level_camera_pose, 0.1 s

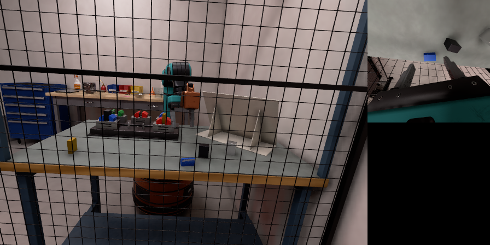R 9 200 729, 11 96 -25, 91 0 41, 73. Base. Camera 346, 1 25 97, 100 -6 0
R502550432511596475591500541073 B500500500

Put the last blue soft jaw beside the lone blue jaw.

R507556418508596472596500528073
